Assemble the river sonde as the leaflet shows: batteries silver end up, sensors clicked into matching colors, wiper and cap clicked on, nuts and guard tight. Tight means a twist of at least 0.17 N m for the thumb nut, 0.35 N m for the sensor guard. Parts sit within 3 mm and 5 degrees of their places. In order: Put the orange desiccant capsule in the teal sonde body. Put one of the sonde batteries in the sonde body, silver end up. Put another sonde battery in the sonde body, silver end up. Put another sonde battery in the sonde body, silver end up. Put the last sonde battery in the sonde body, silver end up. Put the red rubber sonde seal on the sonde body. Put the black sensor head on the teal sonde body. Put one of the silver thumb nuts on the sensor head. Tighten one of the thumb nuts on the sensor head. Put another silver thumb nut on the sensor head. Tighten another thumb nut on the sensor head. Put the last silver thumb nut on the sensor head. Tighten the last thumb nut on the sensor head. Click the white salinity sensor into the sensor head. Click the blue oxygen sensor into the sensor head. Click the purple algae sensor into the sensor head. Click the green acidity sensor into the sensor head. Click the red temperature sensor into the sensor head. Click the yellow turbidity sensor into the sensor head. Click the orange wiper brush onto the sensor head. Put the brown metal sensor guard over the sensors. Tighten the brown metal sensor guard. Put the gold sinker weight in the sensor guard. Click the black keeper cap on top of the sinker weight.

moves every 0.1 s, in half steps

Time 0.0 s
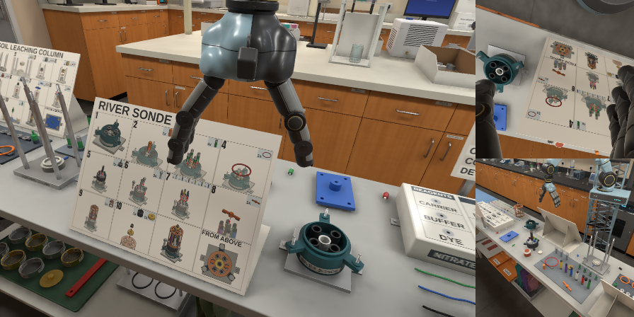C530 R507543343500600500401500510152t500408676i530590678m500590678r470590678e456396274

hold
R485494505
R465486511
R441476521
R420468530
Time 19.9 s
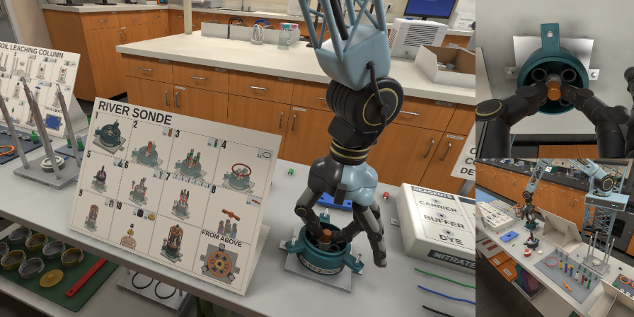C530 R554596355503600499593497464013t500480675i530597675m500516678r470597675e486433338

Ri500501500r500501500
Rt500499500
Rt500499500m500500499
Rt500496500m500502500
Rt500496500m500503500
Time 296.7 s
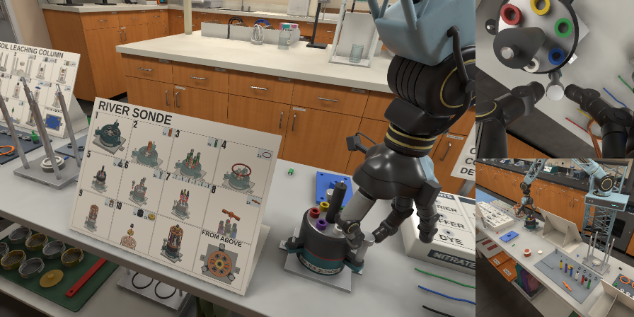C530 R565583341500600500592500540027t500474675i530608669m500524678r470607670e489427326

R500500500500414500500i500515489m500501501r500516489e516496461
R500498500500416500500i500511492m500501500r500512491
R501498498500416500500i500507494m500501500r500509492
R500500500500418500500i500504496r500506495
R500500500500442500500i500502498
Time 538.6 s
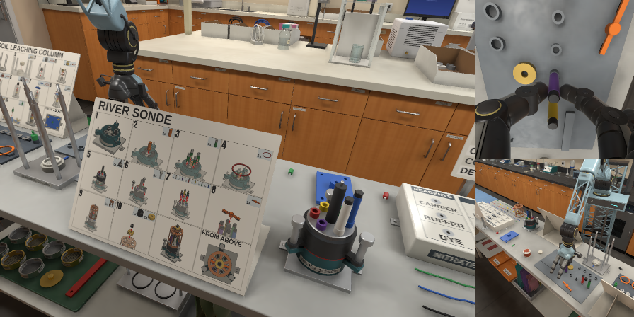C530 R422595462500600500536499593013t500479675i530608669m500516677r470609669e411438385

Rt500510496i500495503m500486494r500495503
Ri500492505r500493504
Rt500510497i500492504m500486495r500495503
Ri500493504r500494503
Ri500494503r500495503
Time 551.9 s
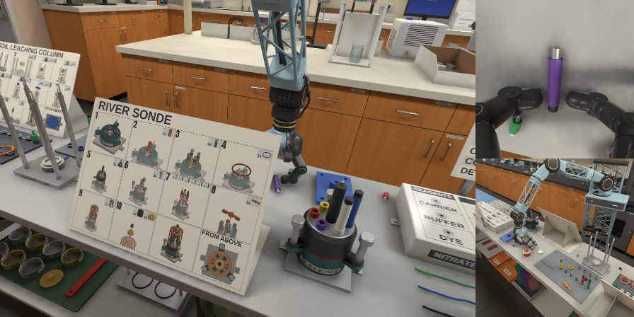C530 R537614423500600500400500501027t500473657i530625657m500524659r470624657e498465349

hold
hold
R498500499
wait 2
Rt500502500m500497500
Rt500504500m500496500
Rm500495500
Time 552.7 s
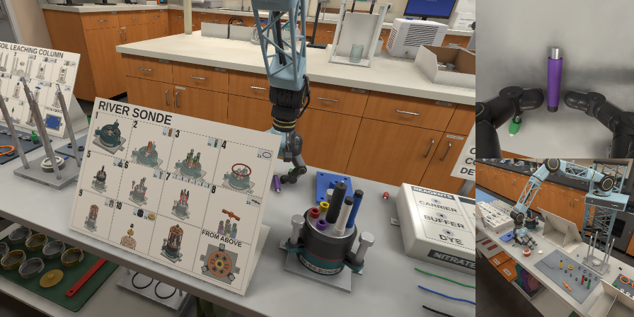C530 R537614423500600500400500501023t500475658i530625657m500521660r470624657e498465349

Rt500504500m500496500
Rt500503500m500496500
R500502500t500503500m500496500
Rt500504500m500496500
Rt500504500m500496500
Rt500499500m500499500
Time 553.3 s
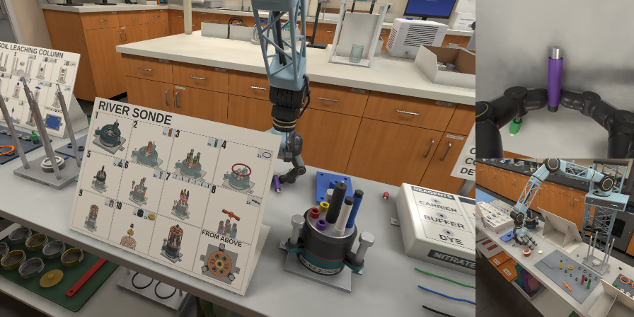C530 R537614423501600500400501501012t500480658i530625657m500515660r470624657e498465349

R498504499t500501499i500497503m500497498r500497503
Ri500493506m500496497r500493506
R500502500t500503499i500492507m500495498r500493506
Ri500492506r500492506
Ri500492506m500496499r500492506
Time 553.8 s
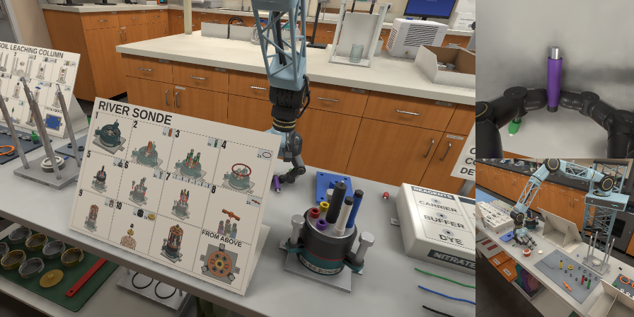C530 R537614423500600500400500501011t500480658i530620661m500514659r470620661e498465349

hold
Rt500503499i500492506r500492506
hold
R503502499
Ri500492506m500495498r500492506
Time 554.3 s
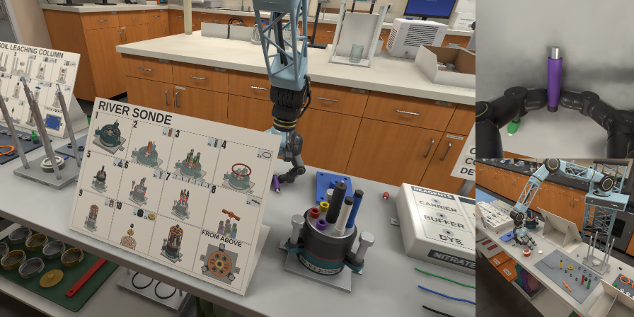C530 R537614423499600500400499501011t500480658i530616664m500514660r470616664e498465349

hold
hold
R503500499
R503496499i500495504r500494504
R503490499
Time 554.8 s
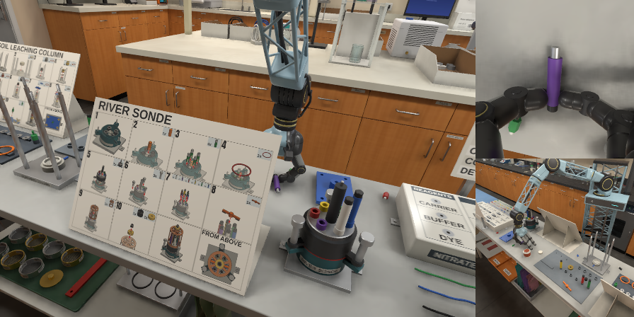C530 R537613423499600500400499501011t500480658i530614666m500514660r470613667e498465349

R501484498
R500482500t500504498r500495503
R500480500r500495503
R500484500500500500500
R500488500r500496502
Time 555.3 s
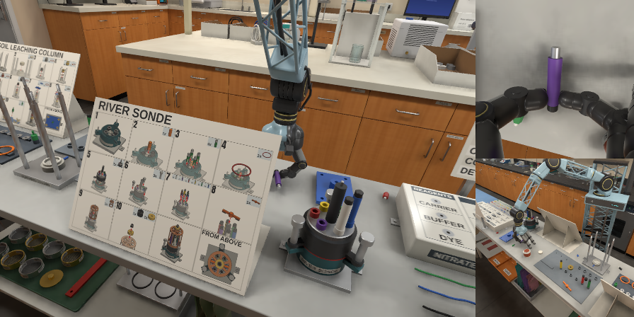C530 R537609423500600500400500501011t500480658i530609669m500514660r470606671e497461348

hold
Rr500496502
hold
hold
R496490498500504500500
R494480498500508500500
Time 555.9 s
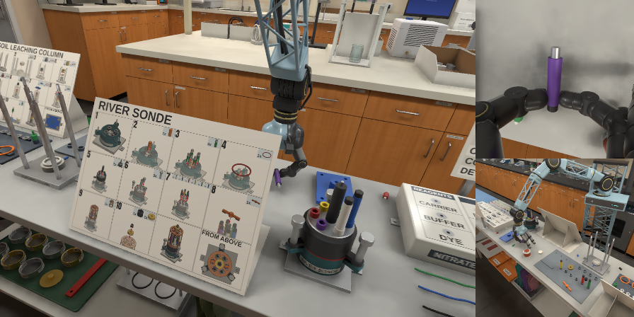C530 R537608423500600500400500502011t500480658i530609670m500514660r470602673e497460348

R493468497500512500500
R491464496500514500500
R486460496501518498500
R481460494499522497500
R474466496498528499500
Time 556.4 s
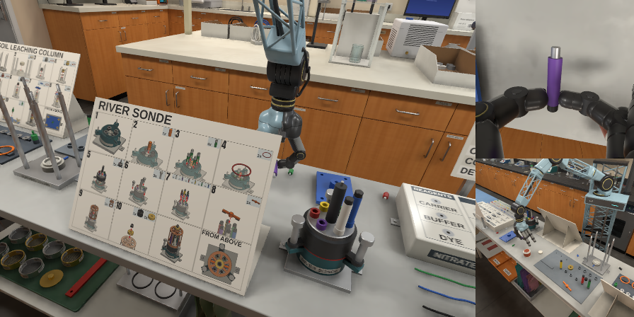C530 R534599422501600501401501517011t500480658i530609670m500514660r470601673e493451347

R470478498499532502500
R468488500500532500500
R466494499500532500500
R463496500500534500500
R463496500499534502500
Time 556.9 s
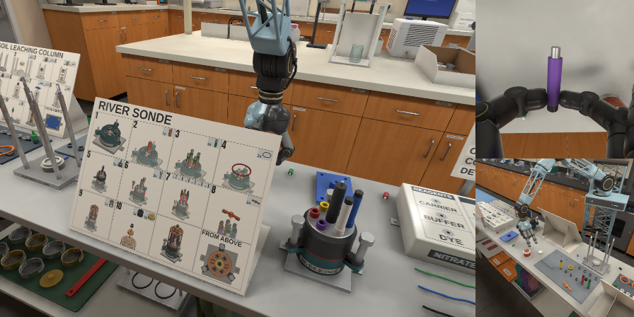C530 R525596422501600500411501545011t500480658i530609670m500514660r470601673e485444350

R463496500499532502500
R465496501500532500500
R465496501500534500500
R463498500500534500500
R462498502500532500500
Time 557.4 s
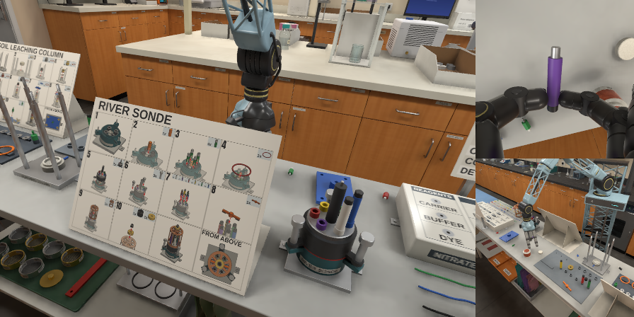C530 R516595422501600500429501570011t500480658i530609670m500514660r470601673e478439355

R462498502500532500500
R462496502499534502500
R462498502499534502500
R463498506500532500500
R460500507500532500500
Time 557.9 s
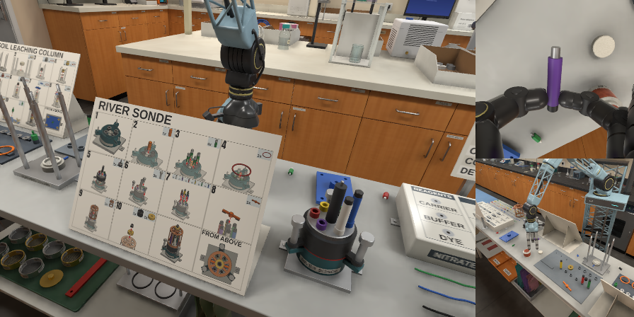C530 R506595423501600500453500589011t500480658i530609670m500514660r470601673e470435359

R458500506502534501500
R458500508502534501500
R459500511501532503500
R458502513501532503500
R457504515502534501500
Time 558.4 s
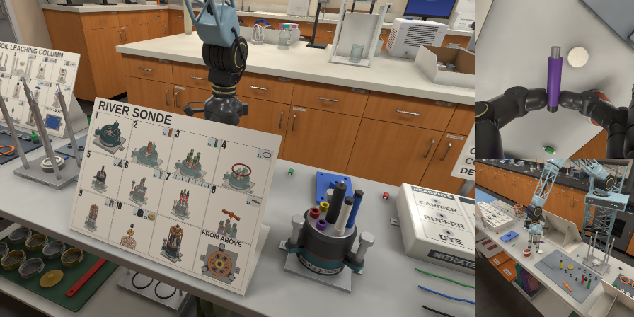C530 R495595426500600501483499598011t500480658i530609670m500514660r470601673e461433364

R457502515502534501500
R454500518504532502500
R453502519504532502500
R453504519504532502500
R452506521504532502500
